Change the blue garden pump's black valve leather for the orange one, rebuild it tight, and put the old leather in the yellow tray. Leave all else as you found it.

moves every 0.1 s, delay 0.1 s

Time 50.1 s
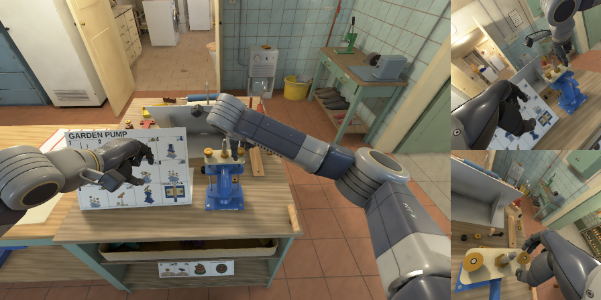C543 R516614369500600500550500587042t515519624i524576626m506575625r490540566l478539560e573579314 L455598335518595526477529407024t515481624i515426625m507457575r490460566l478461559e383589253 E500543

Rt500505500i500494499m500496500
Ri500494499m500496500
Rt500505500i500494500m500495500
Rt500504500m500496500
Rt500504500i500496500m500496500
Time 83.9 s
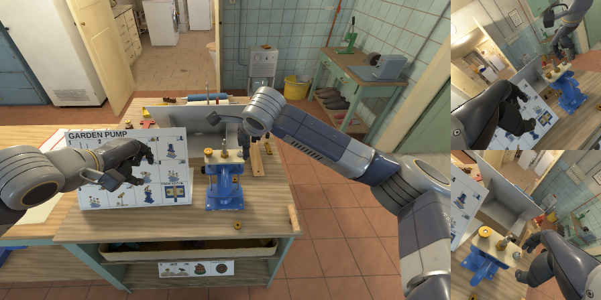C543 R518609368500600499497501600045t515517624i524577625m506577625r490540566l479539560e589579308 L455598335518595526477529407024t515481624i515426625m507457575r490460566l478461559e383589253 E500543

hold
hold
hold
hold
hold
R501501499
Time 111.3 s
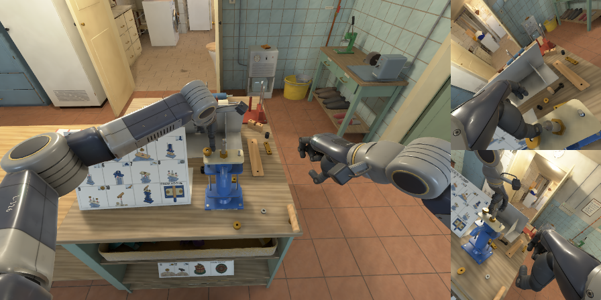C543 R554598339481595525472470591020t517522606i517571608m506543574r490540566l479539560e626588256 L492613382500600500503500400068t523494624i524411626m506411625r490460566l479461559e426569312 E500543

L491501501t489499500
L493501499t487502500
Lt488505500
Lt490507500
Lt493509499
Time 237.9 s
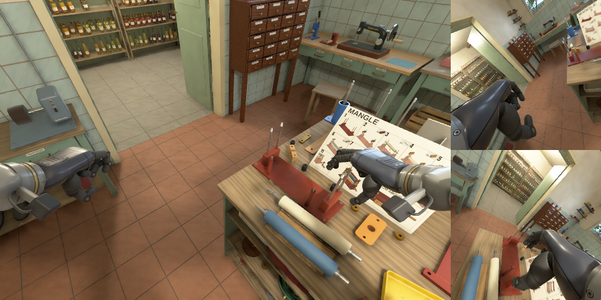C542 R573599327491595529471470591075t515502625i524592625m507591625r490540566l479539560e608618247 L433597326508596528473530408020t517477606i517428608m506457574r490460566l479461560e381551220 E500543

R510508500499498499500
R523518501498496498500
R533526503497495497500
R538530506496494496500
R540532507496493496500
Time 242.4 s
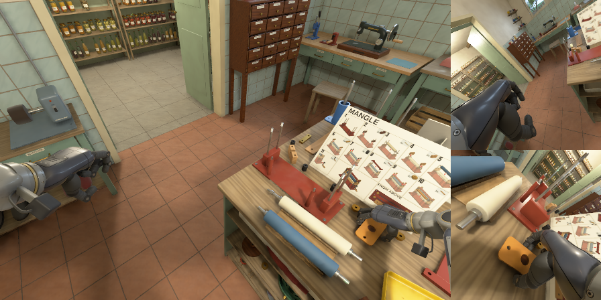C542 R632676337506599508438498578063t515507625i524585625m507585625r490540566l479539560e607619251 L433597326508596528473529408020t517477606i517428608m506457574r490460566l479461560e381551220 E500543

Rt500504500i500495500m500495500
Rt500504500i500495500m500495500
Rt500499500i500495500m500495500
Rt500505500i500498500m500498500
Rt501518498i499494499m499494498r500500498l500500498
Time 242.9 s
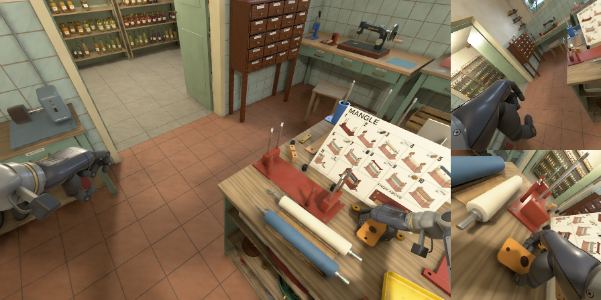C542 R632676337506599508438498578056t515509625i524579626m507579625r490540566l479539560e607619251 L433597326508596528473529408020t517477606i517428608m506457574r490460566l479461560e381551220 E500543

Rt502530495i499489498m499489497r500500497
Rt502532494i499486498m499486496l501500497
Rt502532493i499483497m500484496r500500497l501501497
Rr500500497
Rm500483496l500500498
Rr500500497l500500498
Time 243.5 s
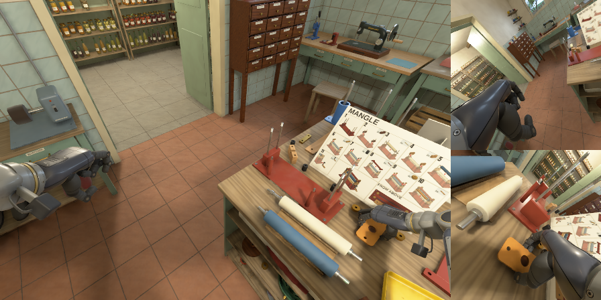C542 R631676337506599508438498578052t516512624i524579625m507579625r490540562l479540555e607619251 L433597326508596528473529408020t517477606i517428608m506457574r490460566l479461560e381551220 E500543

hold
Rr500501497l500501498
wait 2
R501485499r500501498l500501498
R501470499501501500500e507494494
R499458499e509492492
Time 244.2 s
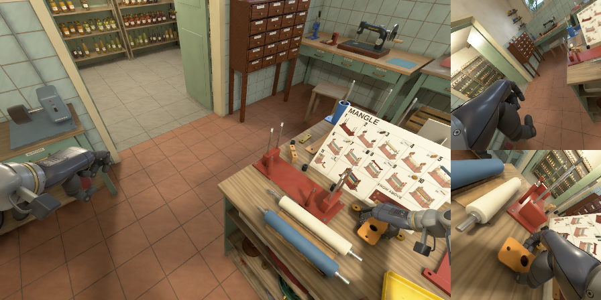C542 R632672337506599508438497578052t516512624i524579625m507579625r490541557l478541552e607619250 L433597326508596528473529408020t517477606i517428608m506457574r490460566l479461560e381551220 E500543

R493452499501501501500t501532493r499501499e508493493
R483451498501503502500
R473455495502504503500
R467459492503505504500
R464462491503506504500
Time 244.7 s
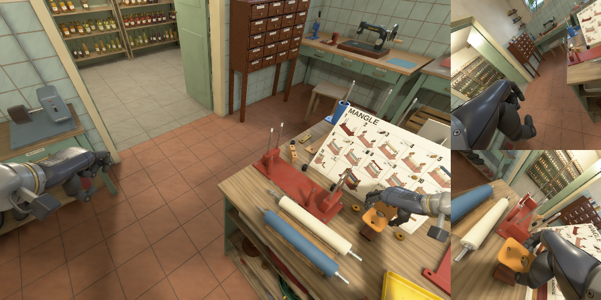C542 R623648336504599511442493581052t515512624i524579625m507579625r490542556l478541551e609618245 L433597326508596528473529408020t517477606i517428608m506457574r490460566l479461560e381551220 E500543

R464464491503506504500e490509489
R464464491504506505500e492507491
R464465492504506505500e492506494
R463466493503506505500e494505498
R462464494503506504500
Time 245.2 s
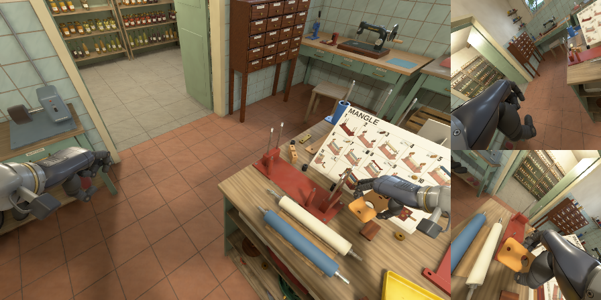C542 R603628332498598518453483587052t515512624i524579625m507579625r490542556l478541551e604622239 L433597326508596528473529408020t517477606i517428608m506457574r490460566l479461560e381551220 E500543

R462461494504506504500
R464460493504506505500
R466461493503506505500
R468465494503505504500
R471470495503505503500e512489512
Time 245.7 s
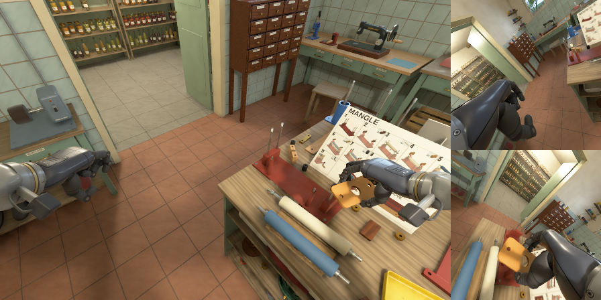C542 R583607329493597525465475590052t515512624i524579625m507579625r490542556l478541551e605622242 L433597326508596528473529408020t517477606i517428608m506457574r490460566l479461560e382551220 E500543

R478477495502504503500e511490510
R484484495502502503500e507493508
R492492497t503532493r500501500
hold
R501500499500500500500
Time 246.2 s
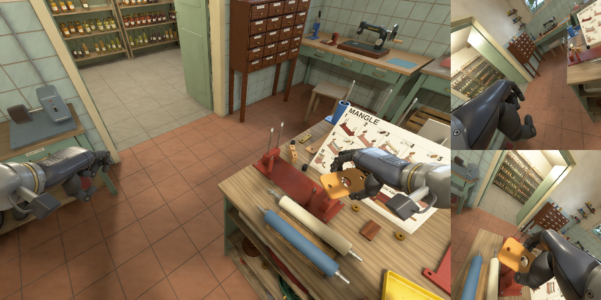C542 R574598328491595528470470591052t515512624i524579625m507579625r490543556l478541551e609618247 L433597326508596528473529408020t517477606i517428608m506457574r490460566l479461560e382551220 E500543

hold
hold
B501504496
R500499499 B503510490
B506517483
B509524477
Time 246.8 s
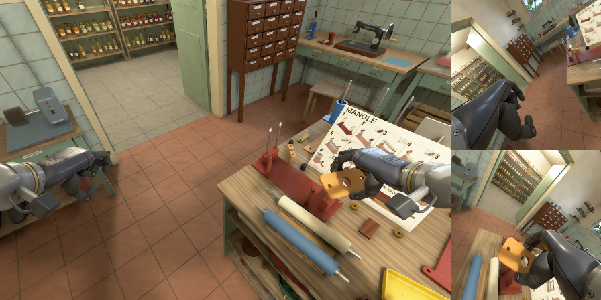C542 R574598328490595528471470591052t515512624i524579625m507579625r490543556l478541551e609618248 L432597326508596528473530408020t517477606i517428608m506457574r490460566l479461560e381551220 E500543

B511532470
B513538464
L498500499 B515543458
B518548453
B520553448
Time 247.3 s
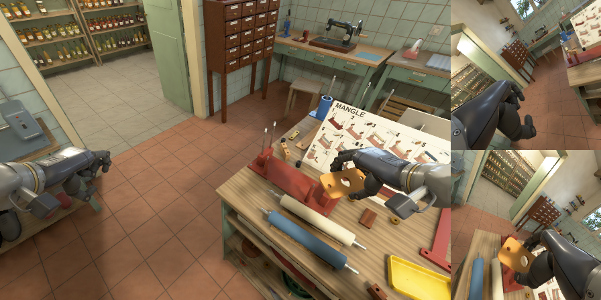C542 R574598328491595528470470591052t515512624i524579625m507579625r490543556l478541551e611618249 L433597326508596528473530408020t517477606i517428608m506457574r490460566l479461560e384551218 E500543

B522557444
B523561441
B524563438
B525565436
B525566435
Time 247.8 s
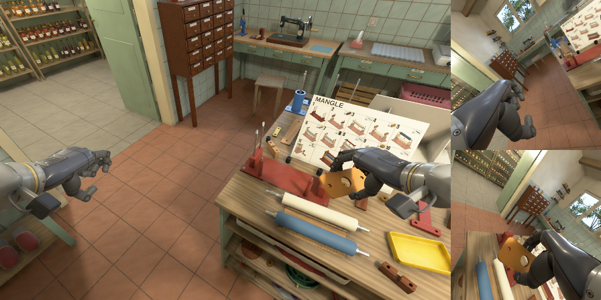C542 R574598328491595528470470591052t515512624i524579625m507579625r490543556l478541551e612618249 L433597326508596528473530408020t517477606i517428608m506457574r490460566l479461560e385551216 E500543

B525566435
B526566435
B525565436
B524563438
B523560441
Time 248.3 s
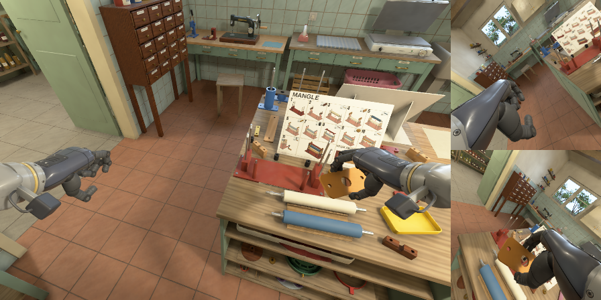C542 R574598328491595528470470591052t515512624i524579625m507579625r490543556l478541551e613618249 L433597326508596528473529408020t517477606i517428608m506457574r490460566l479461560e386551216 E500543

B522557444
B520553448
B518548453
B515543459
B513537464
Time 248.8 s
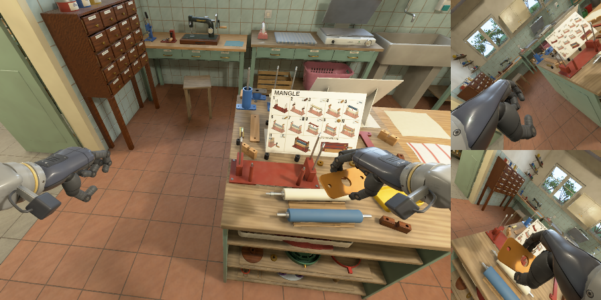C542 R575598328491596528470470591052t515512624i524579625m507579625r490543556l478541551e612618248 L433597326509596528473529408020t517477606i517428608m506457574r490460566l479461560e385551217 E500543

B511531470
B508525476
B505518483
B503510490
B502504496
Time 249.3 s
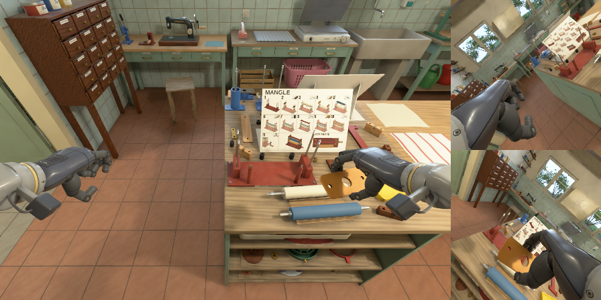C543 R575598327491596528470470591052t515512624i524579625m507579625r490543556l478541551e611618247 L433597326508596528473529408020t517477606i517428608m506457574r490460566l479461560e383550219 E500543

B500504495
B500508490
B500514483
B501519476
B501524469
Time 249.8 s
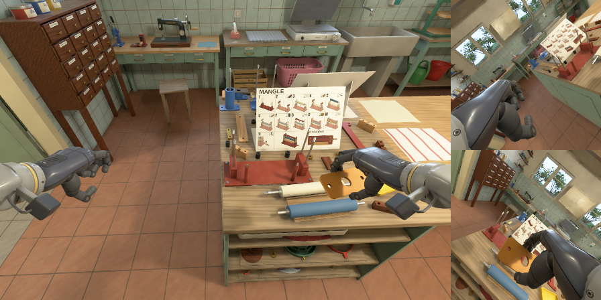C542 R574598328490595528471470591052t515512624i524579625m507579625r490543556l478541551e609618249 L432597326508596528473529408020t517477606i517428608m506457574r490460566l479461560e381551219 E500543

B501530463
B501535457
B501538451
B502542445
B503547440
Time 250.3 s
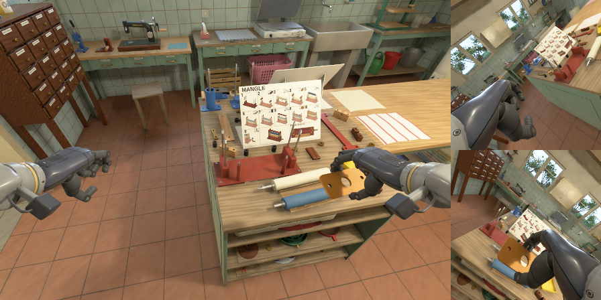C542 R574598328491595528470470591052t515512624i524579625m507579625r490543556l478541551e611618250 L433597326508596528473529408020t517477606i517428608m506457574r490460566l479461560e384551218 E500543

B503551436
B503554432
B504556428
B505559424
B505561422
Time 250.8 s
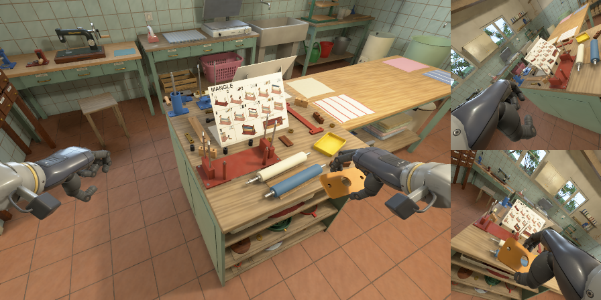C542 R574598328491595528470470591052t515512624i524579625m507579625r490543556l478541551e612618251 L433597326508596528473530408020t517477606i517428608m506457574r490460566l479461560e385551217 E500543

B504563420
B504565418
B505566416
B506566416
B505566416
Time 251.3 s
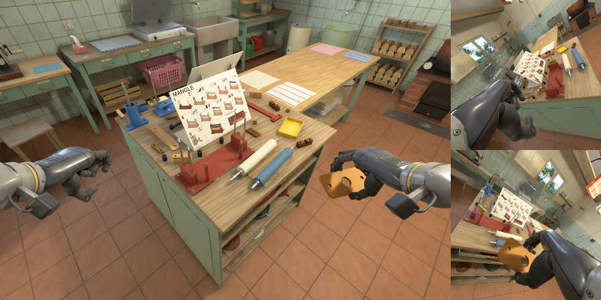C542 R574598328491595528470470591052t515512624i524579625m507579625r490543556l478541551e612618252 L433597326508596528473530408020t517477606i517428608m506457574r490460566l479461560e385551217 E500543

B505565416
B505564417
B505564419
B504562421
B504560424
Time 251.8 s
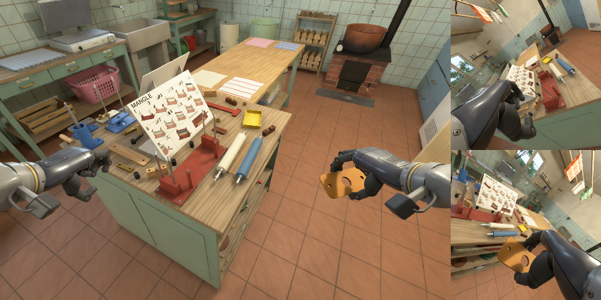C542 R574598328491595528471470591052t515512624i524579625m507579625r490543556l478541551e609618248 L433597326508596528473529408020t517477606i517428608m506457574r490460566l479461560e381551221 E500543

B504557427
B504555430
B503551434
B503548439
B502544445
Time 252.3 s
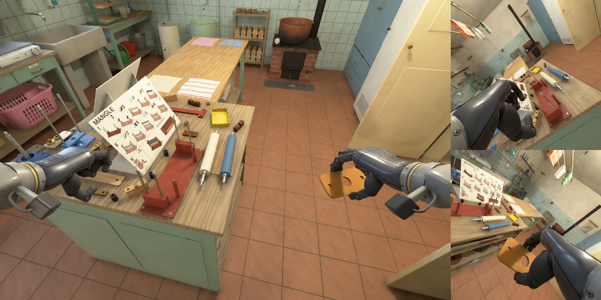C542 R574598328491595528470470591052t515512624i524579625m507579625r490543556l478541551e612618250 L433597326508596528473529408020t517477606i517428608m506457574r490460566l479461560e385551218 E500543

B502540450
B501535455
B501531461
B501526467
B501520473
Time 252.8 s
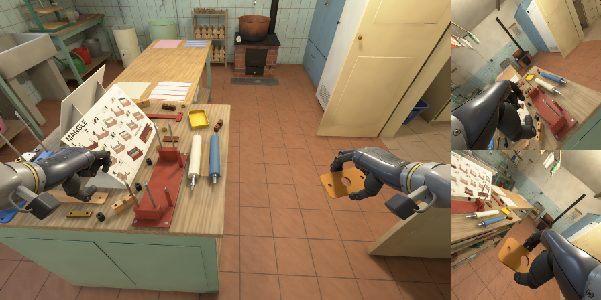C542 R574598328491595528470470591052t515512624i524579625m507579625r490543556l478541551e611618249 L433597326508596528473529408020t517477606i517428608m506457574r490460566l479461560e383551219 E500543

B500515480
B500510487
B500505494
B500503499
B500505501
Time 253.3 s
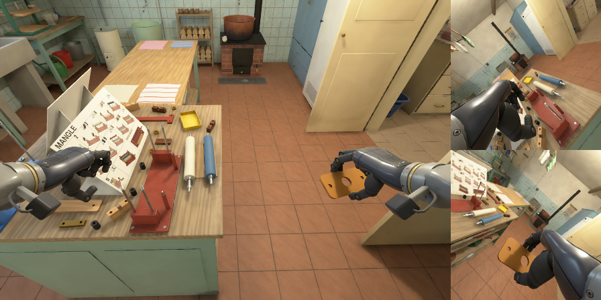C542 R574598328491595528470470591052t515512624i524579625m507579625r490543556l478541551e610618247 L433597326508596528473529408020t517477606i517428608m506457574r490460566l479461560e382550220 E500543

B500509500
B500514500
B500519500
B500524500
B500528500
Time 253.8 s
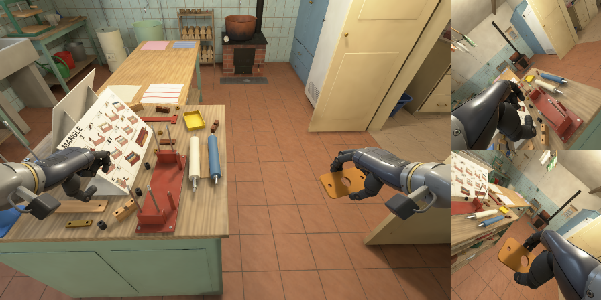C542 R574598328491595528471470591052t515512624i524579625m507579625r490543556l478541551e609618247 L433597326508596528473529408020t517477606i517428608m506457574r490460566l479461560e381551220 E500543

B500532501
B500536501
B499540500
B499543500
B500547501
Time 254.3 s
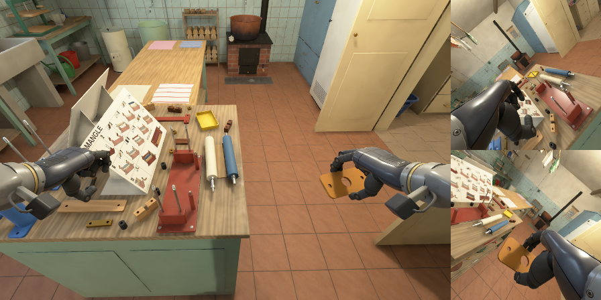C542 R574598328491595528471470591052t515512624i524579625m507579625r490543556l478541551e611618247 L433597326508596528473529408020t517477606i517428608m506457574r490460566l479461560e383551220 E500543

B500551501
B500554501
B500556501
B500559501
B499562500
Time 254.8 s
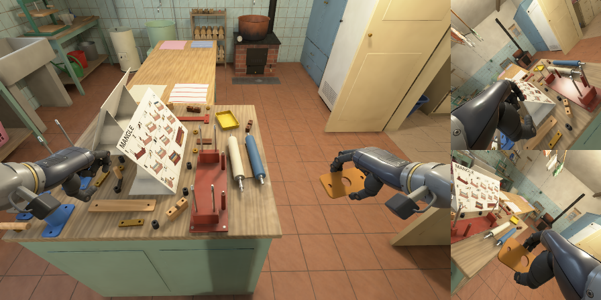C542 R574598328491595528470470591052t515512624i524579625m507579625r490543556l478541551e612618247 L433597326508596528473529408020t517477606i517428608m506457574r490460566l479461560e385551220 E500543

B499564500
B500566501
B500567501
B500569501
B499570501
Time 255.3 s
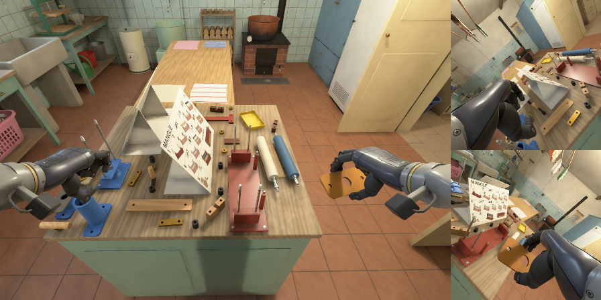C542 R574598328491595528470470591052t515512624i524579625m507579625r490543556l478541551e613618248 L433597326508596528473529408020t517477606i517428608m506457574r490460566l479461560e385551220 E500543

B499570501
B500570501
B500571501
B500571501
B499570501
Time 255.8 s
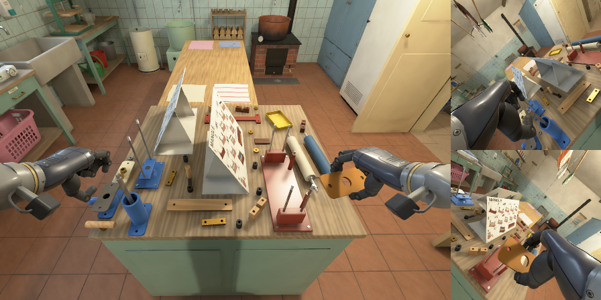C542 R574598328491595528471470591052t515512624i524579625m507579625r490543556l478541551e613618248 L433597326508596528473529408020t517477606i517428608m506457574r490460566l479461560e385551220 E500543

B499569501
B500568501
B500567501
B500566500
B500563500
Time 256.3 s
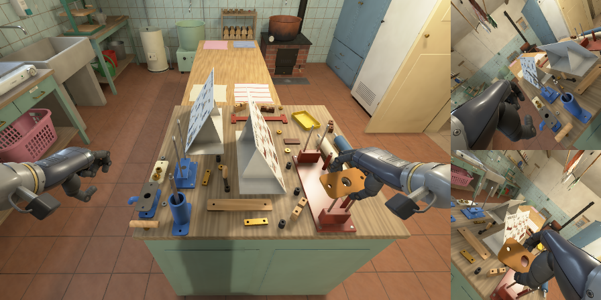C542 R574598328491595528470470591052t515512624i524579625m507579625r490543556l478541551e613618248 L433597326508596528473530408020t517477606i517428608m506457574r490460566l479461560e385551220 E500543

B500561501
B499558501
B499556501
B500553501
B500550500
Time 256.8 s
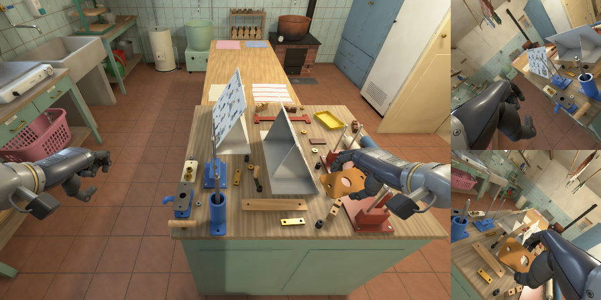C542 R574598328491595528470470591052t515512624i524579625m507579625r490543556l478541551e613618247 L433597326508596528473530408020t517477606i517428608m506457574r490460566l479461560e385551220 E500543

B500546500
B500542501
B500538501
B499535500
B499531500
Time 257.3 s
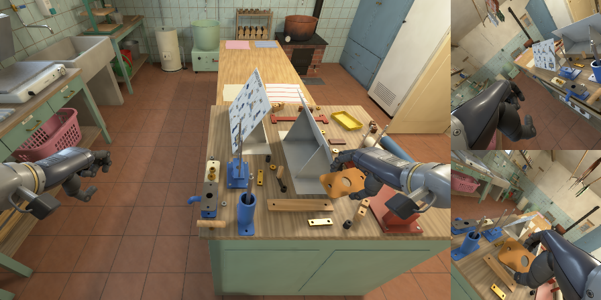C542 R574598328491596528470470591052t515512624i524579625m507579625r490543556l478541551e612618247 L433597326508596528473529408020t517477606i517428608m506457574r490460566l479461560e384551220 E500543

B500526500
B500522501
B500518501
B500513500
B500508500
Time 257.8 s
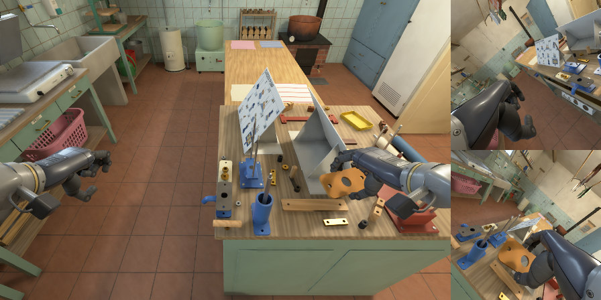C542 R574598328491596528470470591052t515512624i524579625m507579625r490543556l478541551e610618247 L433597326508596528473529408020t517477606i517428608m506457574r490460566l479461560e382551220 E500543

hold
hold
hold
hold
hold
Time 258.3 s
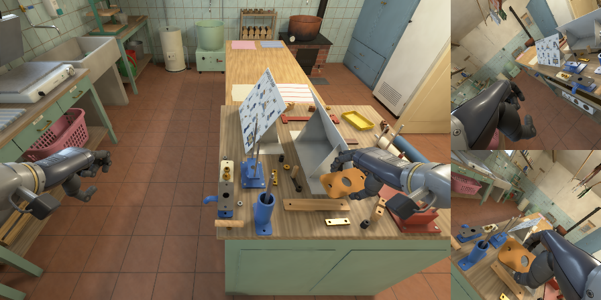C542 R574598328491595528471470591052t515512624i524579625m507579625r490543556l478541551e609618247 L433597326508596528473529408020t517477606i517428608m506457574r490460566l479461560e381551220 E500543

hold
B500501499
B500504495
B500509489
B500515482
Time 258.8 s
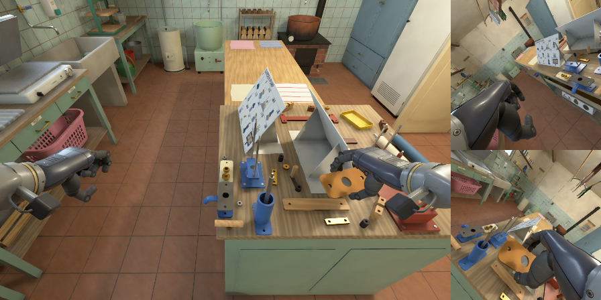C542 R574598328491595528471470591052t515512624i524579625m507579625r490543556l478541551e609618248 L433597326508596528473529408020t517477606i517428608m506457574r490460566l479461560e381551220 E500543

B500521475
B501526469
B501531463
B501535457
B501540451
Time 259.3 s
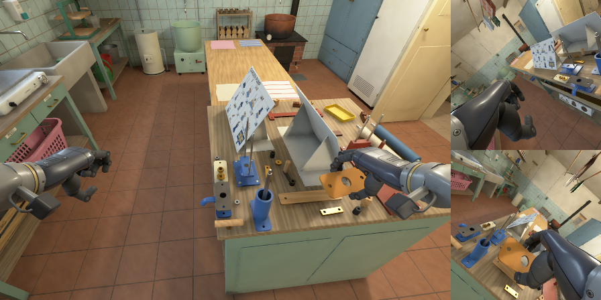C542 R574598328491595528470470591052t515512624i524579625m507579625r490543556l478541551e611618249 L433597326508596528473529408020t517477606i517428608m506457574r490460566l479461560e383551218 E500543

B502545446
B502549441
B503552436
B503556432
B503559428
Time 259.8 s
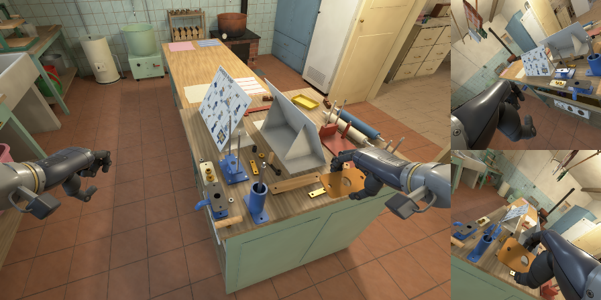C542 R574598328491595528470470591052t515512624i524579625m507579625r490543556l478541551e611618251 L433597326508596528473530408020t517477606i517428608m506457574r490460566l479461560e384551217 E500543

B503562425
B504564422
Rt504532494m499483495 B504566420
B505568418
B505569417
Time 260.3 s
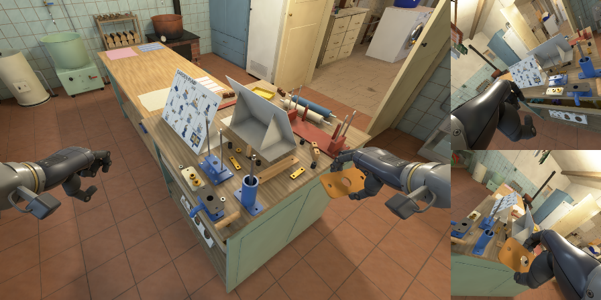C542 R574598328491595528471470591052t516512625i524579625m507579625r490543556l478541551e612618251 L433597326508596528473530408020t517477606i517428608m506457574r490460566l479461560e385551217 E500543

B505569416
Rt501532493 B505569415
B505569416
B504568417
B504567418
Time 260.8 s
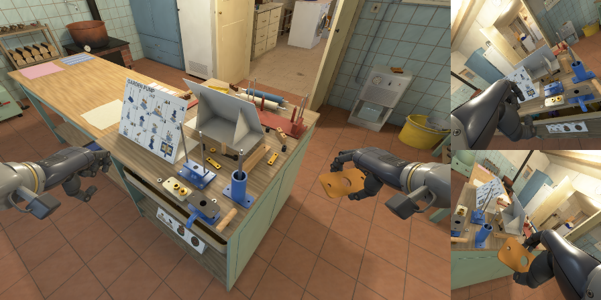C542 R574598328491595528470470591052t517512625i524579625m506578625r490543556l478541551e612618251 L433597326508596528473530408020t517477606i517428608m506457574r490460566l479461560e385551217 E500543

B504566420
B504564423
Rt500532493 B504561426
B504558429
B503555432
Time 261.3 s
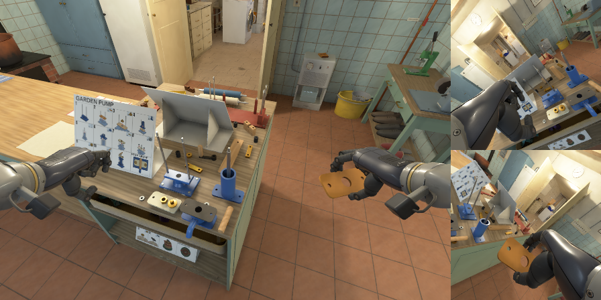C542 R574598328491595528470470591052t517512625i524579625m506578625r490543556l478541551e612618251 L433597326508596528473530408020t517477606i517428608m506457574r490460566l479461560e385551217 E500543

B502552437
B502548442
B502544447
B501539452
B501535458
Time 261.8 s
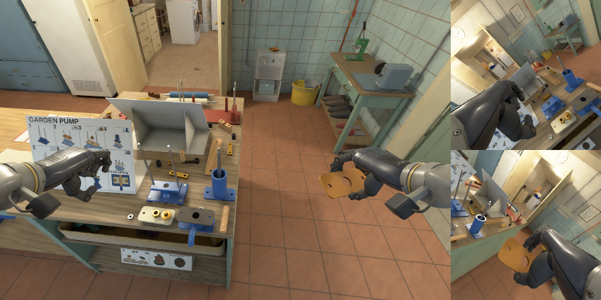C542 R574598328491595528470470591052t516512625i524579625m506578625r490543556l478541551e612618250 L433597326508596528473530408020t517477606i517428608m506457574r490460566l479461560e384551218 E500543

B501530464
Rt500532493 B500524470
B500519477
B500514484
B500508490
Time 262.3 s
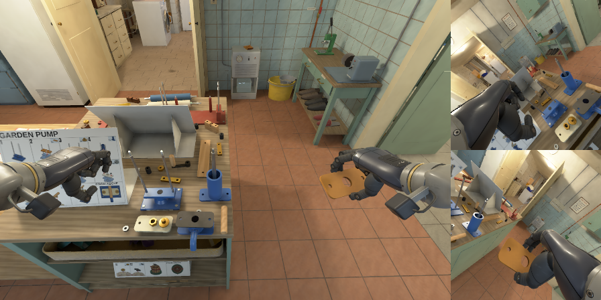C542 R574598328491595528470470591052t515512625i524578625m506578625r490543556l478541551e611618248 L433597326508596528473529408020t517477606i517428608m506457574r490460566l479461560e383551219 E500543

B500504496
B501507499
B502517500
B503528500
B504539500
